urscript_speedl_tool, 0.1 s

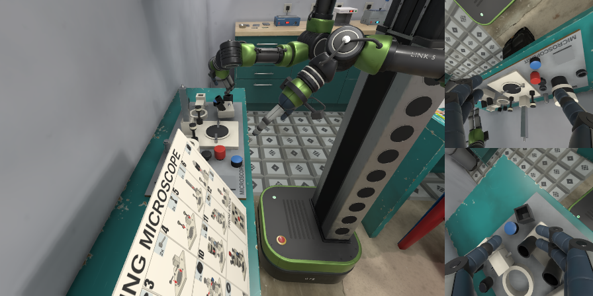R -9 370 922, 8 86 50, 75 28 -60, 51, tips 0 -35 145, 12 33 146, -12 33 147. L 132 316 523, -36 87 34, -68 0 -73, 109, tips 0 64 146, 12 -63 147, -12 -62 147. Base. Camera 1279, -1 62 79, 100 2 0

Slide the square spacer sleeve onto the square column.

speedl(in_tool([0.044, 0.009, 0.088, -0.25, 0.38, -0.49]), a=5) # right
rq_move(152) # right
set_thumb([0.000, 0.000, 0.000]) # right
set_index([0.000, 0.000, 0.000]) # right
set_middle([0.000, 0.000, 0.000]) # right
speedl(in_tool([0.000, 0.000, 0.000, 0.00, 0.00, 0.00]), a=5) # left
rq_move(34) # left
set_thumb([0.000, 0.000, 0.000]) # left
set_index([0.000, 0.000, 0.000]) # left
set_middle([0.000, 0.000, 0.000]) # left
set_base([0.000, 0.000, 0.00])
